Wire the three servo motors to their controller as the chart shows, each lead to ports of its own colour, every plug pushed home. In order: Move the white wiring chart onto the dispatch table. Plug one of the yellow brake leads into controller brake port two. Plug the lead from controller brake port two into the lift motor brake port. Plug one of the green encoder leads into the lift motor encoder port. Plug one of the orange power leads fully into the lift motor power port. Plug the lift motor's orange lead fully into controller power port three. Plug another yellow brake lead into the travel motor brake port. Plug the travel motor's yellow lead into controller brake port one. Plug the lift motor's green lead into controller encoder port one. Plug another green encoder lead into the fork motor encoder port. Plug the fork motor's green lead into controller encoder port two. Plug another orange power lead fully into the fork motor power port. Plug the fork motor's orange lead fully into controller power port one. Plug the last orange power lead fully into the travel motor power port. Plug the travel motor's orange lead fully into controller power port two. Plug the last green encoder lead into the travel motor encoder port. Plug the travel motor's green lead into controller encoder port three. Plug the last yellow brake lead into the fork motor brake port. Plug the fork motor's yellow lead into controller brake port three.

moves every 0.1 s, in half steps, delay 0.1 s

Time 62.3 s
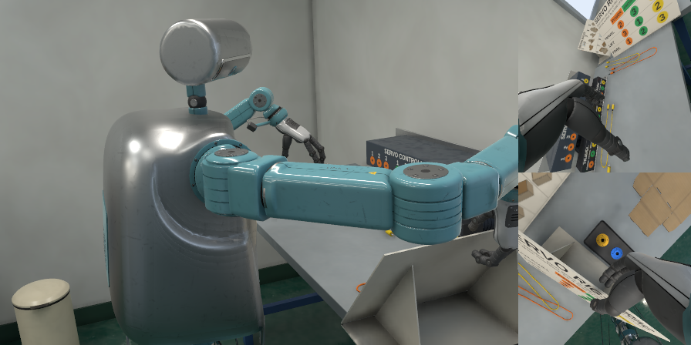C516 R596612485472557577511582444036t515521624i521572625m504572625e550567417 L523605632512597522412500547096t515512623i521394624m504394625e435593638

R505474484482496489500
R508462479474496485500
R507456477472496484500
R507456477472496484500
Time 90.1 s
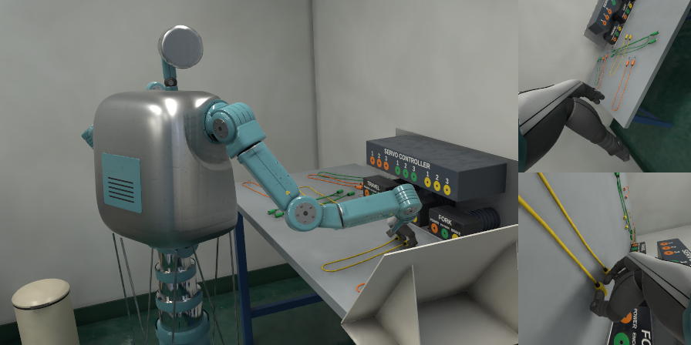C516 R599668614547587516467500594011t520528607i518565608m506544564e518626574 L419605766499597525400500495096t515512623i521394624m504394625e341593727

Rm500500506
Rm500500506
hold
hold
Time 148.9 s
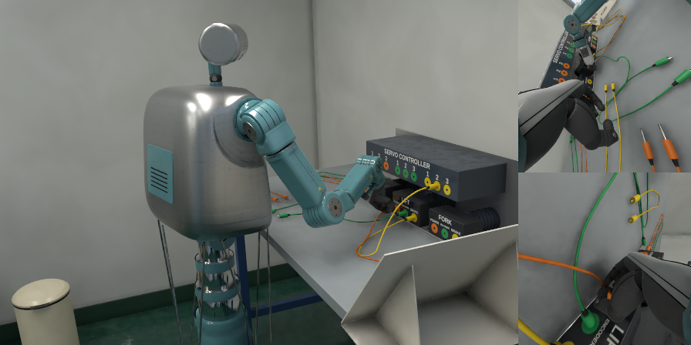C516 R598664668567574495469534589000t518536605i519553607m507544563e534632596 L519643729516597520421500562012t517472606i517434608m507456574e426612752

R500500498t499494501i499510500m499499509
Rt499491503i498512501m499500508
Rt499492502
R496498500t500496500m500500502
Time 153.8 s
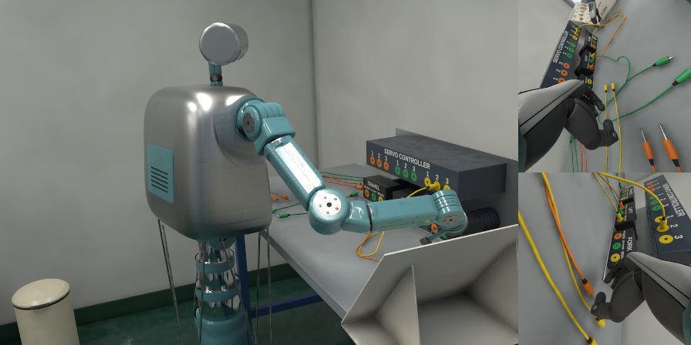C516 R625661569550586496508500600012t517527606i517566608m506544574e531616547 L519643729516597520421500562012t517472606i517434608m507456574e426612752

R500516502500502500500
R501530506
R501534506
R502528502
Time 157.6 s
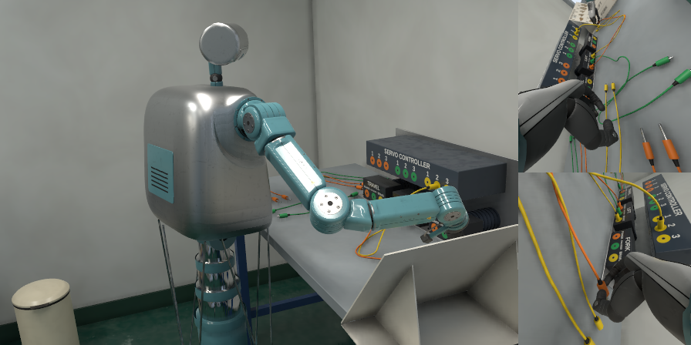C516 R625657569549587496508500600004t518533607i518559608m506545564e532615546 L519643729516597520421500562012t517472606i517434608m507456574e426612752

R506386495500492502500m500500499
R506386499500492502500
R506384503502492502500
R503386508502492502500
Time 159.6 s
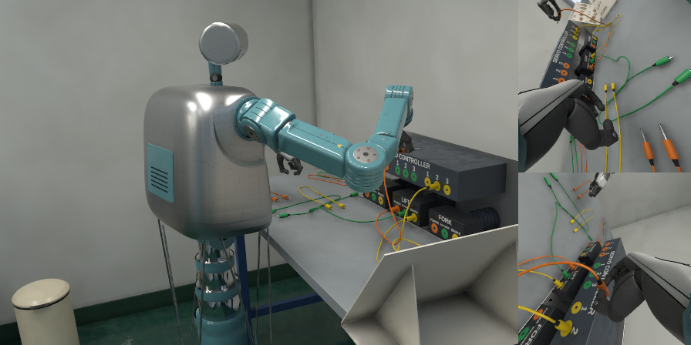C516 R601604634546588509480500598004t518532607i518558609m506545563e554590550 L519643729516597520421500562012t517472606i517434608m507456574e426612752

R454546595502494498500
R454548593502494500500
R455550591502492500500
R455552591502492498500
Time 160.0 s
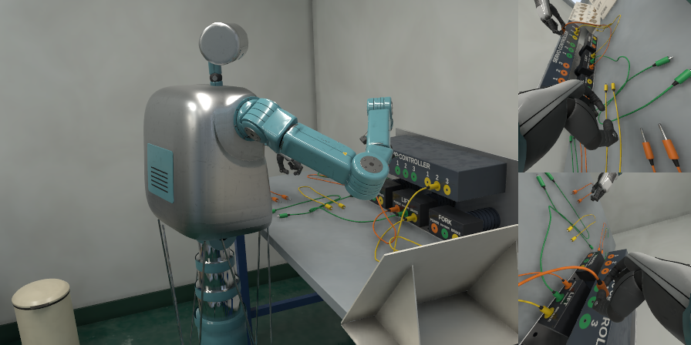C516 R591614654546588512476500597004t518532607i518558609m506545563e558600563 L519643729516597520421500562012t517472606i517434608m507456574e426612752

R453552591502494498500
R455552587502494498500
R470548578502492498500
R489540566502490498500
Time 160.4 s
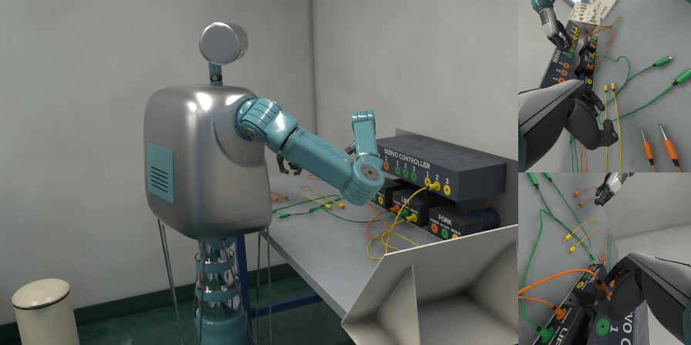C516 R582625673547587515471500596004t518532607i518558609m506545563e557609578 L519643729516597520421500562012t517472606i517434608m507456574e426612752

R515522545
R535508526
R529500511500498500500
hold
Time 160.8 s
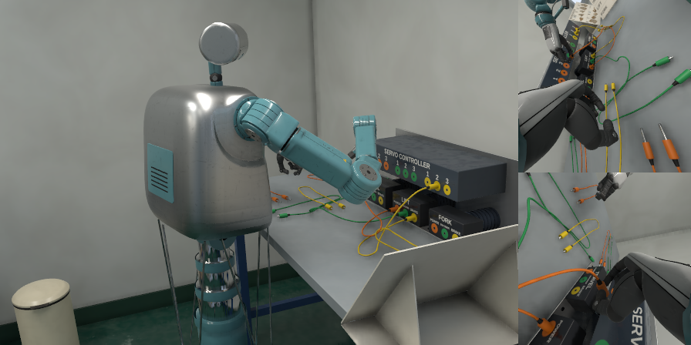C516 R586629682547587517467499595004t518532607i518558609m506545563e557611587 L519643729516597520421500562012t517472606i517434608m507456574e426612752

hold
hold
hold
hold
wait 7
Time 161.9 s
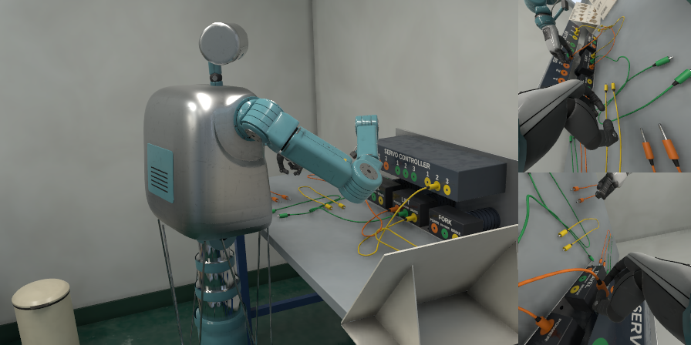C516 R586629682547587517467499594004t518532607i518558609m506545563e558610587 L519643729516597520421500562012t517472606i517434608m507456574e426612752

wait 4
Rt499511494
hold
hold
hold
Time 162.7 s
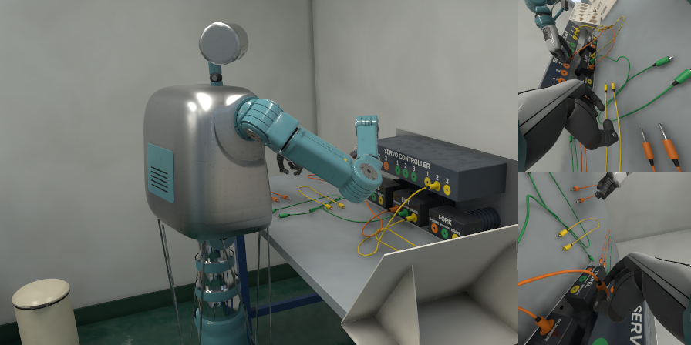C516 R586629682547587517467499594004t516533607i518558609m506545563e558610587 L519643729516597520421500562012t517472606i517434608m507456574e426612752

hold
hold
hold
hold
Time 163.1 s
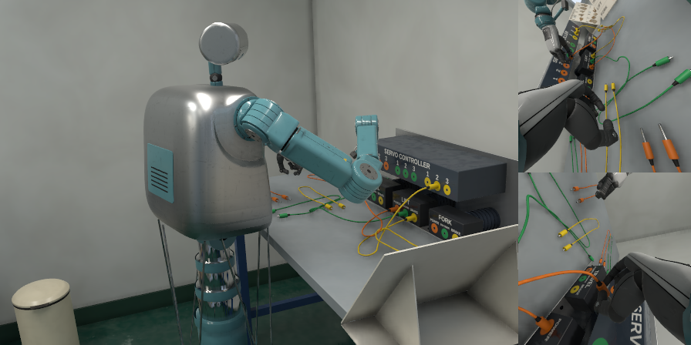C516 R586629682547587517467499594004t516533607i518558609m506545563e558610587 L519643729516597520421500562012t517472606i517434608m507456574e426612752

R511502507498498504500
R520502514497496508500t502510494
R524502514
R521500508
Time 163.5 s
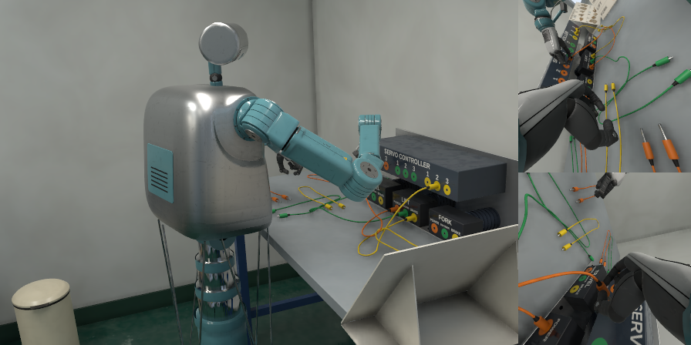C516 R588629683544588517465499594004t516533607i518558609m506545563e559609589 L519643729516597520421500562012t517472606i517434608m507456574e426612752

R517498504
hold
hold
hold
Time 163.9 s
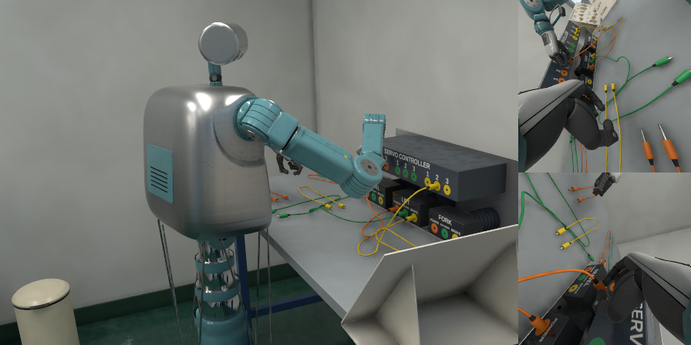C516 R590630684543589517465500594004t518533607i518558609m506545563e559609591 L519643729516597520421500562012t517472606i517434608m507456574e426612752

hold
hold
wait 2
R487498495
R471500489
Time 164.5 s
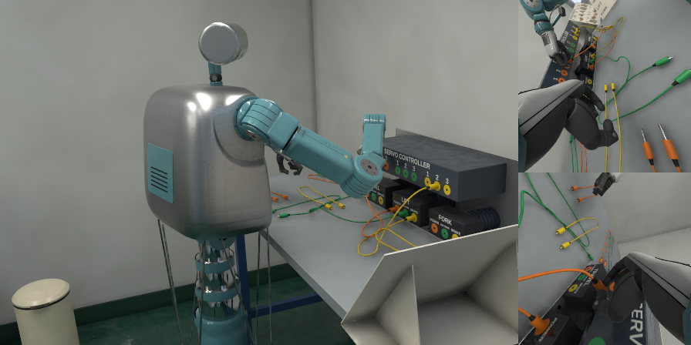C516 R590630684543589517465500594004t518533607i518558609m506545563e559609591 L519643729516597520421500562012t517472606i517434608m507456574e426612752

R462502486
R466502487
R481500494
hold
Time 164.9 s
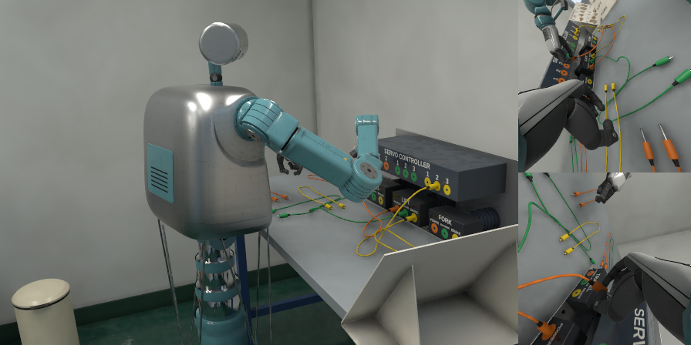C516 R584630682543588517465499594004t517533607i518558609m506545563e558610588 L519643729516597520421500562012t517472606i517434608m507456574e426612752

R500500500
hold
hold
R488524497500494498500
R476552497502488498500
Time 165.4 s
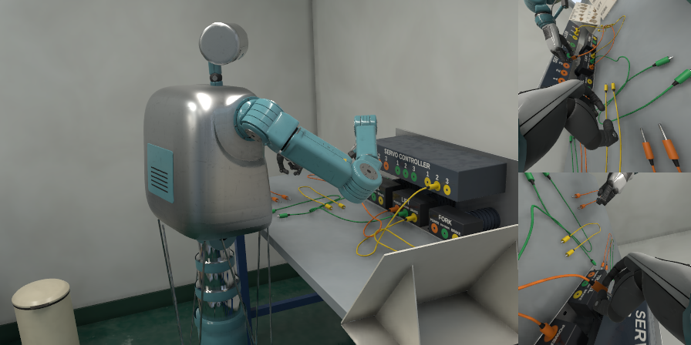C516 R583630682543589517465499594004t517533607i518558609m506545563e558611587 L519643729516597520421500562012t517472606i517434608m507456574e426612752

R467576493502486496500
R465588494502486496500
R469594495502486496500
R477594496502488498500
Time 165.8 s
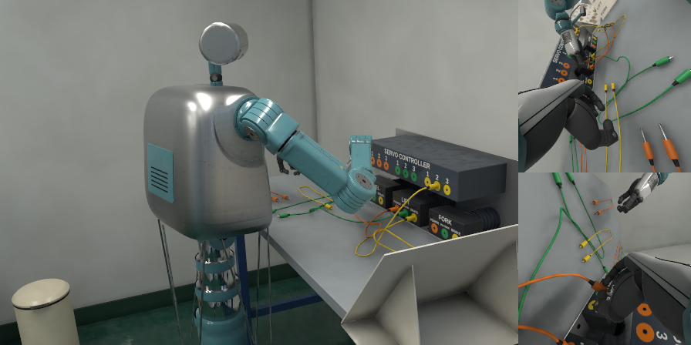C516 R575649681544587523454500589004t517533607i518558609m506545563e551617582 L519643729516597520421500562012t517472606i517434608m507456574e426612752

R488584497
R494572499500496500500
R498560498
R500548500
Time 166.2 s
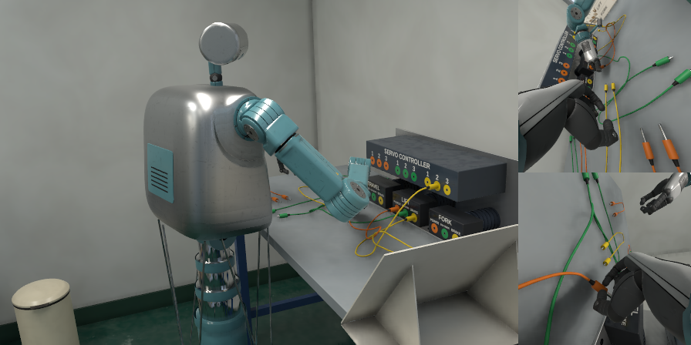C516 R574664680543587524451500587004t517533607i518558609m506545563e548621581 L519643729516597520421500562012t517472606i517434608m507456574e426612752

R500528500
hold
hold
Rt502510495i502488492
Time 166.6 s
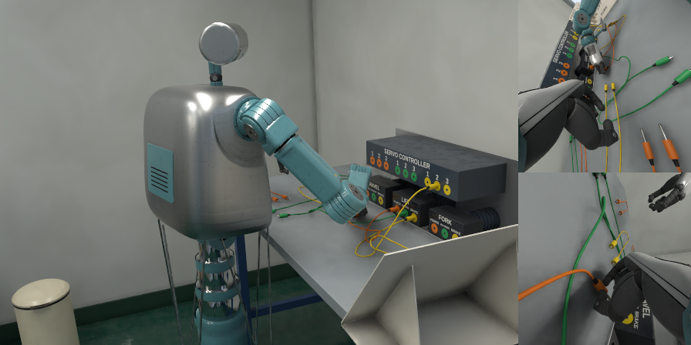C516 R574668680543587525451500587004t517533607i518558609m506545563e546622581 L519643729516597520421500562012t517472606i517434608m507456574e426612752

Rt502507496i502491494
R500500500t501503499i501497499
Rt499500500i500501501
Rt499499499i500502500
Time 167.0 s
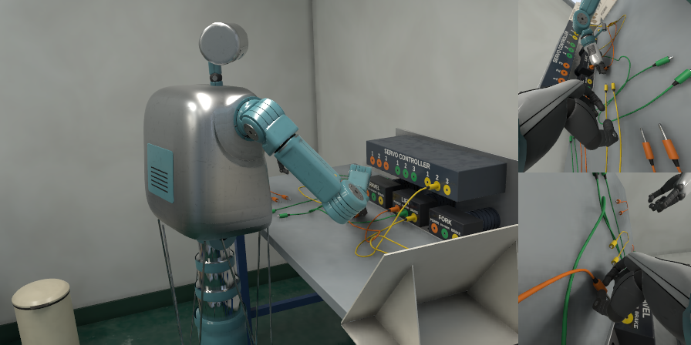C516 R574668680543587524451500587004t518533607i519558609m506545563e546622581 L519643729516597520421500562012t517472606i517434608m507456574e426612752

Rt499497500i499503500
Rt500496500i500503500
Rt500494501i499508499m500499503
Rt500497500i499506499m500499506
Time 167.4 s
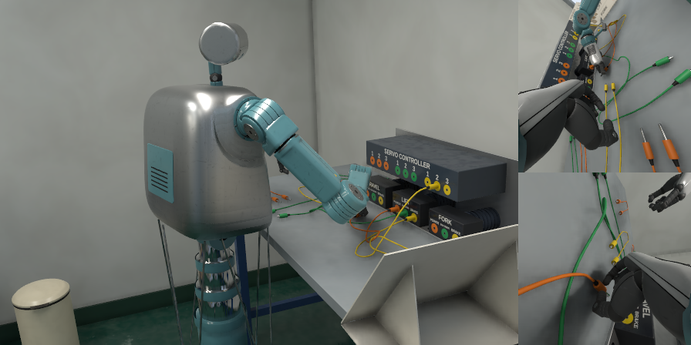C516 R574668680543587524451500587009t517530607i518562609m506545563e546622581 L519643729516597520421500562012t517472606i517434608m507456574e426612752

Ri499503499m500500506
Rm500500506
Rm500499505
hold
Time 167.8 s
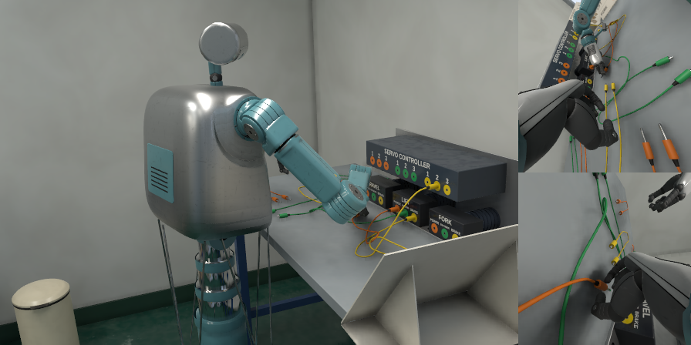C516 R574668680543587524451500587013t517527607i517566608m506544571e546622581 L519643729516597520421500562012t517472606i517434608m507456574e426612752

Rm500500502
hold
R500498500
R500482500
R500466500
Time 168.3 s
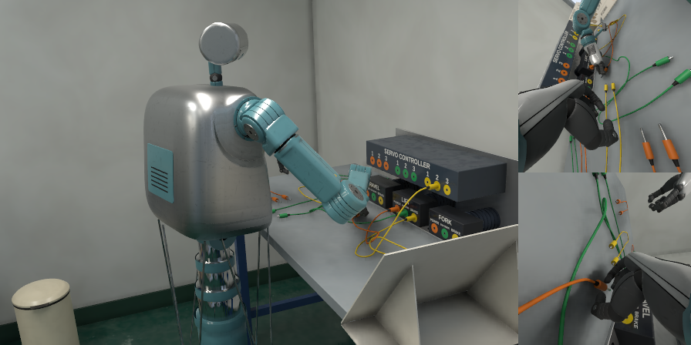C516 R574668680543587524451500587012t517527607i517566608m506543574e546622581 L519643729516597520421500562012t517472606i517434608m507456574e426612752

R500462500
R500468500e504500500
R500480500e500502500
hold
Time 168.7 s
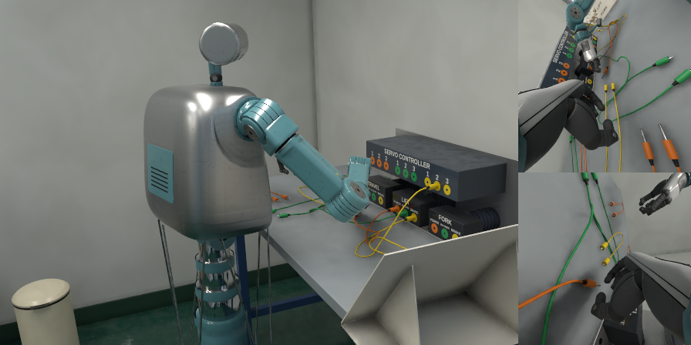C516 R574661680543587525451500587012t517527607i517566608m506543574e548621581 L519643729516597520421500562012t517472606i517434608m507456574e426612752

hold
hold
R498476496498504504500
R493452489495508509500
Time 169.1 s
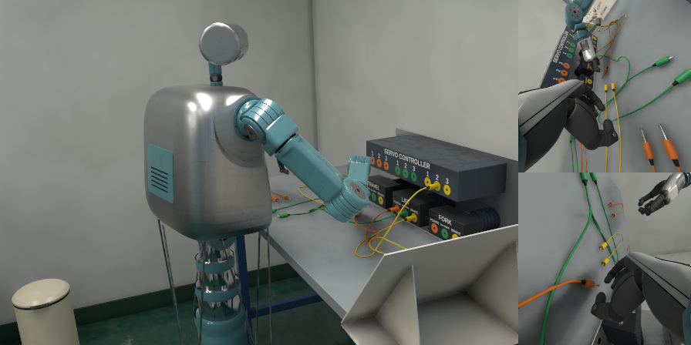C516 R574660680543587524451500587012t517527607i517566608m506543574e548621581 L519643729516597520421500562012t517472606i517434608m507456574e426612752

R485440469493514513500
R477444452492516517500
R472454441490516521500
R472462443490516521500
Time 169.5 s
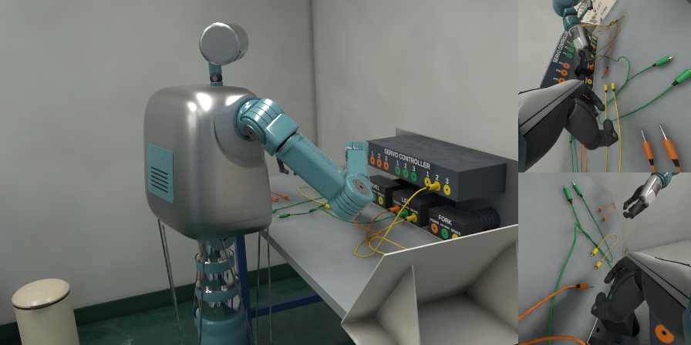C516 R570648673536592516460500592012t517527607i517566608m506544574e550618577 L519643729516597520421500562012t517472606i517434608m507456574e426612752

R479472454492516519500
R486480467494514517500
R492490483495510513500
hold
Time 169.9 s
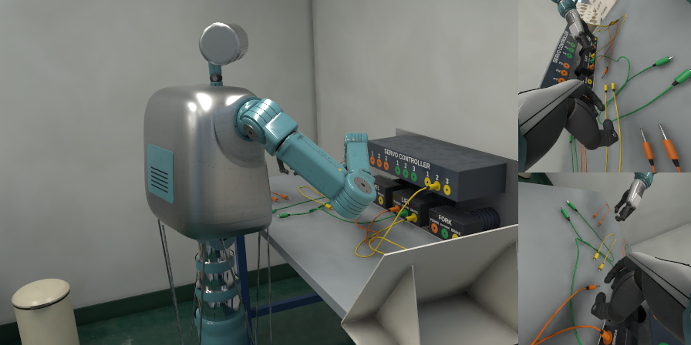C516 R565643663525596508470500595012t517527607i517566608m506544574e550615570 L519643729516597520421500562012t517472606i517434608m507456574e426612752

hold
hold
R500500500 B500499499
B496492490
B490480473
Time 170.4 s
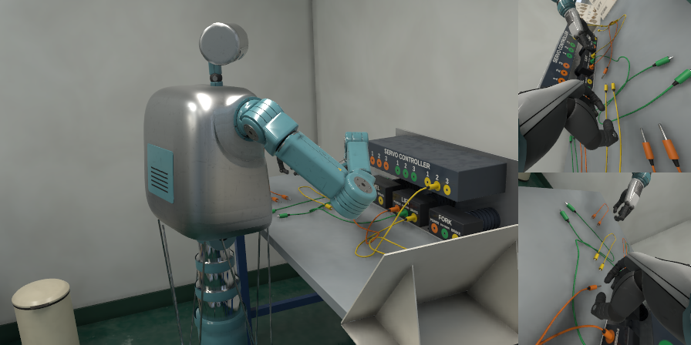C516 R565643663524597507471500596012t517527607i517566608m506544574e550615570 L519643729516597520421500562012t517472606i517434608m507456574e426612752

B484468455
B480460444
B477456439
B478458442
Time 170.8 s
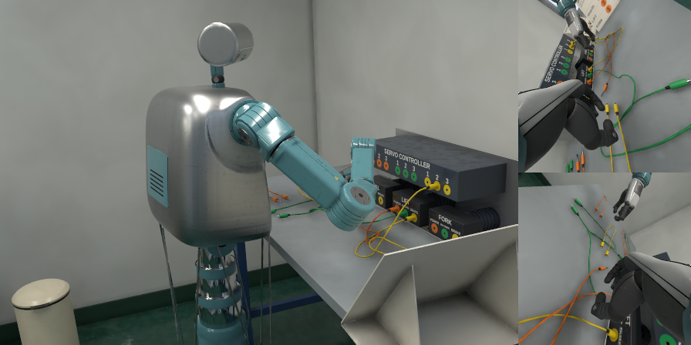C516 R569643635524597504483500598012t517527607i517566608m506544574e544615545 L532643706518597518429500571012t517472606i517434608m507456574e442612740

B482465451
B488477466
B495490485
hold
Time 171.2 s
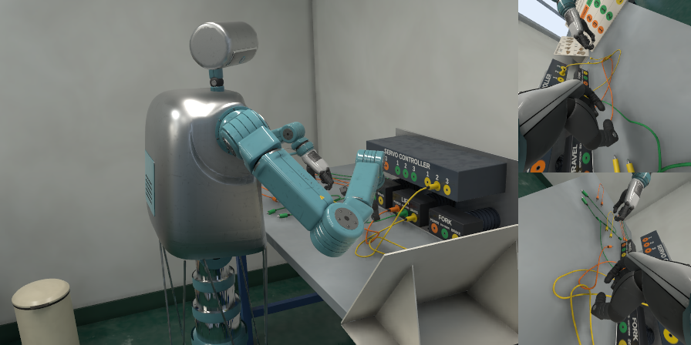C516 R570643600525597501497500600012t517527607i517566608m506544574e531615514 L543643675521597516441500580012t517472606i517434608m507456574e460612723

hold
hold
hold
hold
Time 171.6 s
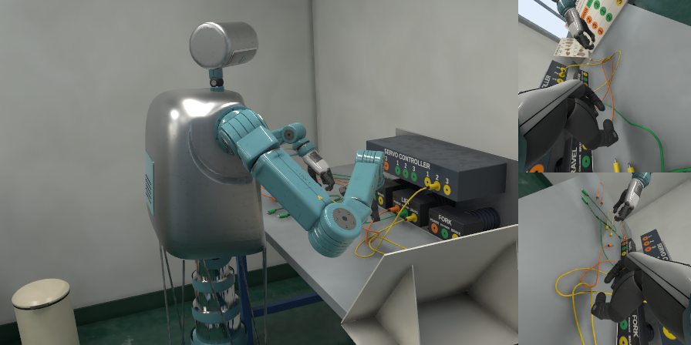C516 R570643600525597500498500600012t517527607i517566608m506544574e531615514 L544643676521597515441500581012t517472606i517434608m507456574e460612723

hold
L526502507503490497500
L552504512506482493500
L565506513509476490500
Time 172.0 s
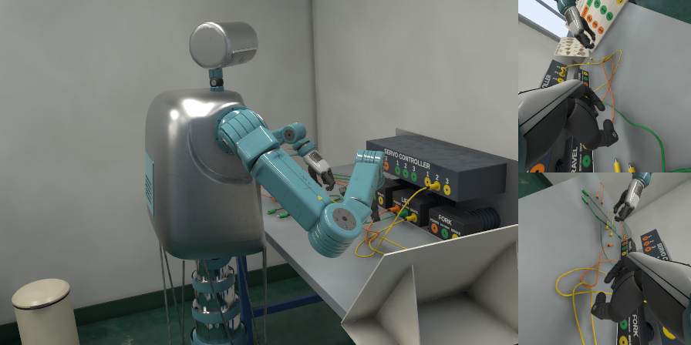C516 R570643600525597500498500600012t517527607i517566608m506544574e531615514 L545643676521596516439500579012t517472606i517434608m507456574e461612722

L568508514509474490500
L566510515509474490500
L561512512511474489500
L553518509512474491500
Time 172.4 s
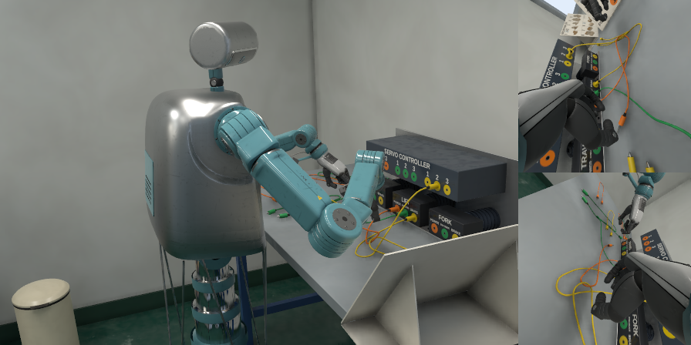C516 R570643600525597500498500600012t517527607i517566608m506544574e531615514 L559645679523594526426500567012t517472606i517434608m507456574e470616716

L544520508512474491500
L535524507512476491500
L527530504512478491500
L518538502510480494500
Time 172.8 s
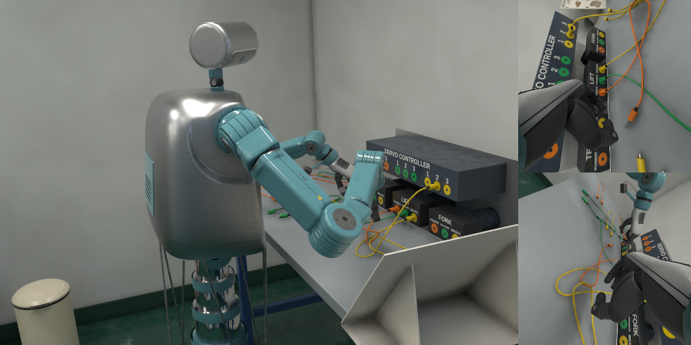C516 R570643600525597500498500600012t517527607i517566608m506544574e531615514 L569649682523590538415500552012t517472606i517434608m507456574e476619709

L509544501509482496500
L503548501
L500546500
L500530500
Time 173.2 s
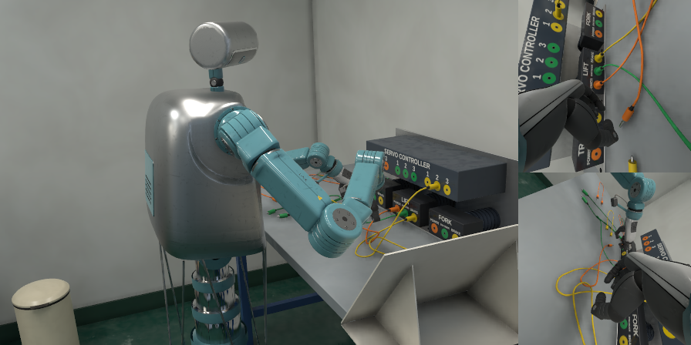C516 R570643600525597500498500600012t517527607i517566608m506544574e531615514 L572658682520587546409499541012t517472606i517434608m507456574e476624703

hold
L500500500
hold
L500502500500498500500
L500514500499496498500
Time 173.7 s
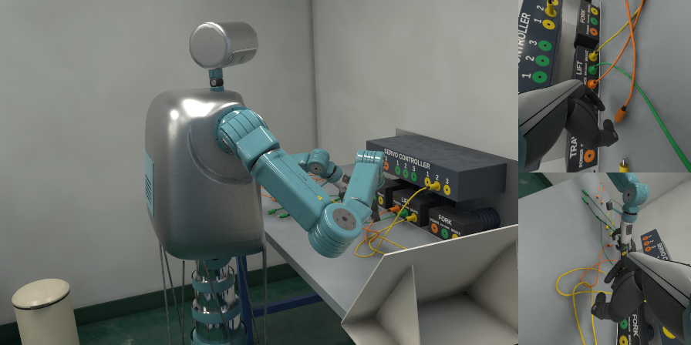C516 R570643600525597500498500600012t517527607i517566608m506544574e531615514 L572661682521587546409500542012t517472606i517434608m507456574e475625702

L500528500499496498500
L500532500
L500528500
L502524499
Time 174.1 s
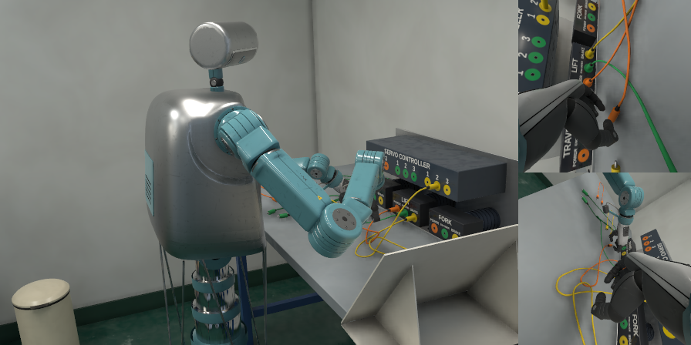C516 R570643600525597500498500600012t517527607i517566608m506544574e531615514 L572666683520587546408500539012t517472606i517434608m507456574e474626700

L500522500
L500514500
hold
hold
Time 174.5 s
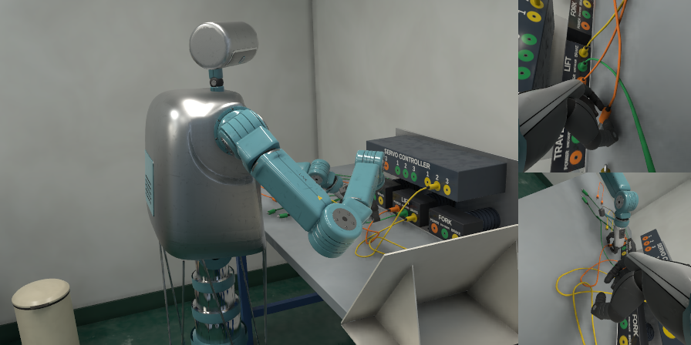C516 R570643600525597500498500600012t517527607i517566608m506544574e531615514 L572670683520587546408501540012t517472606i517434608m507456574e474627699

Lt500498500i500503500
Lt500495500i500505500
hold
Li500505500
Lt500498500i500505500
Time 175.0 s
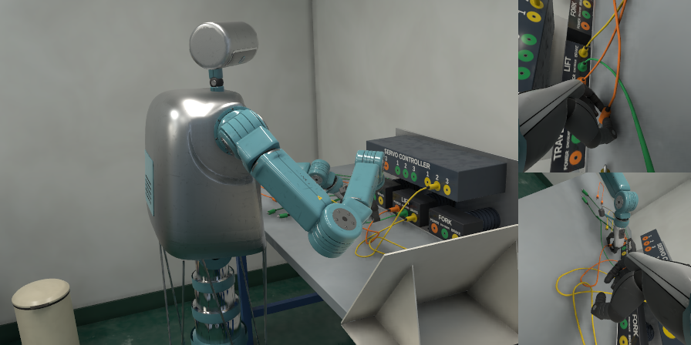C516 R570643600525597500498500600012t517527607i517566608m506544574e531615514 L572670682520587546408501540006t517468606i518439608m507456574e474627699

Lt500502500i500501500
Lt500500499i500502498m500500499
Lt501498498m500500497
hold
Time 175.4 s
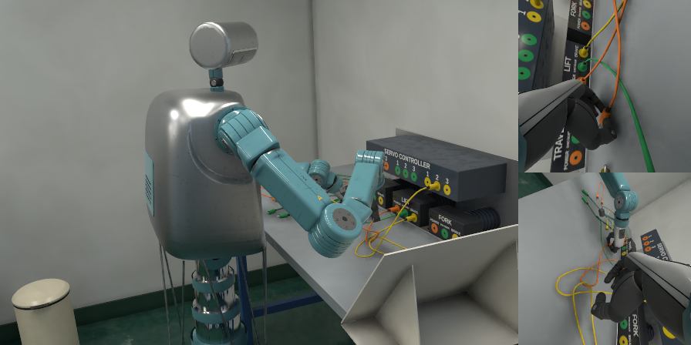C516 R570643600525597500498500600012t517527607i517566608m506544574e531615514 L572670683520587546408501540005t517469606i518441608m507456573e474627699

Lt500497499i500503499m500500497
Li501504499m500500497
L500494500m500500497
L500488500m500500497
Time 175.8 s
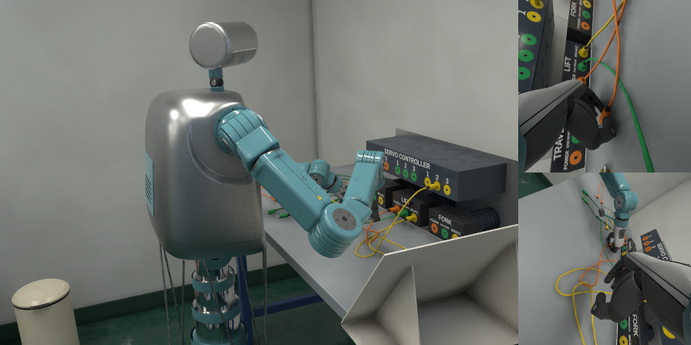C516 R570643600525597500498500600012t517527607i517566608m506544574e531615514 L572670682520587546408501540004t518467606i518441608m507456569e474627699

L500478500m500500497
L500474500
L500480500m500499498
hold
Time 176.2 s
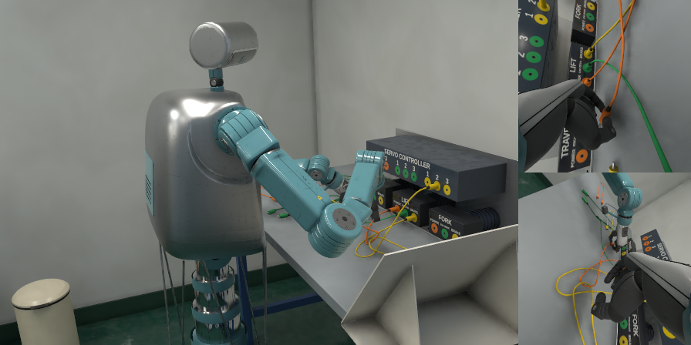C516 R570643600525597500498500600012t517527607i517566608m506544574e531615514 L572666683520587546408501540003t518467606i519441608m507456566e474626700

hold
hold
L500474500500504500500t501495498i501507497
L500444500500510500500t501492496i502510495
L502420499500520500500t501491496m500500499
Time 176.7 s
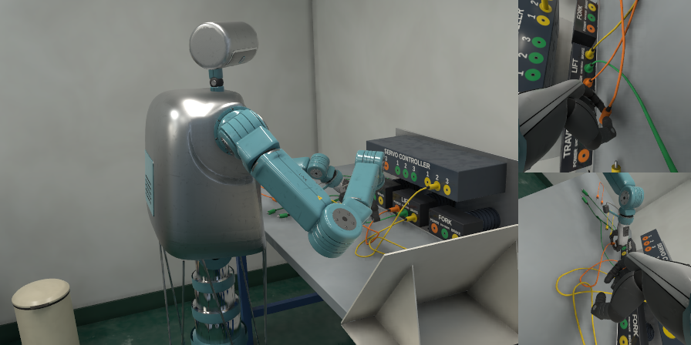C516 R570643600525597500498500600012t517527607i517566608m506544574e531615514 L572664682521587546409501541004t518467606i519441608m507455565e475626701

L501408497500528500500t500490495i501511494m500500498
L500400496500532500500
L500404494499534503500t501490495
L503414492499534503500
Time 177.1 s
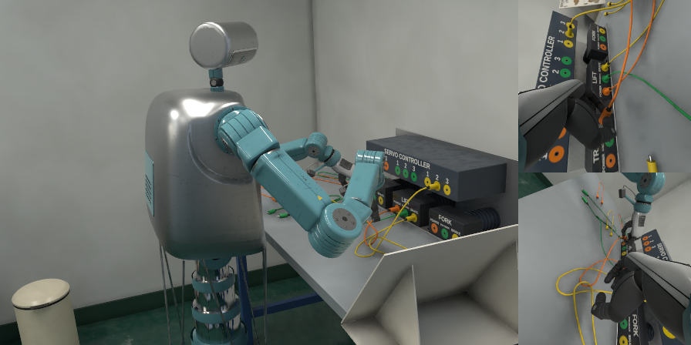C516 R570643600525597501498500600012t517527607i517566608m506544574e531615514 L572645682529586541417501556004t518467606i518441608m507455563e477618709

L504428494500532500500
L504446494500530500500
L506464493500530500500
L509482494498532501500
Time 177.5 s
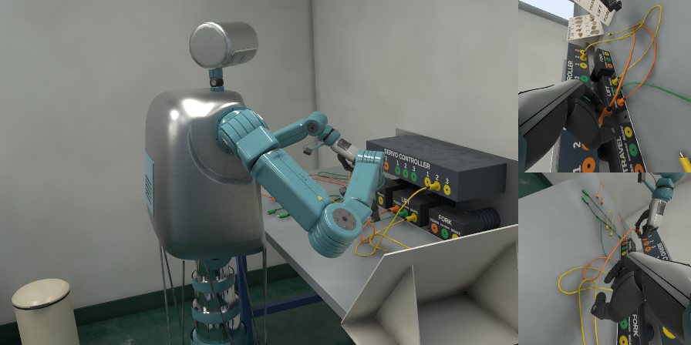C516 R570643600525597500498500600012t517527607i517566608m506544574e531615514 L573630680538586534433500574003t518467606i518441608m507455563e481610715

L512496497498536501500
L515506500500534500500
L520512503500532500500
L528512506500526500500
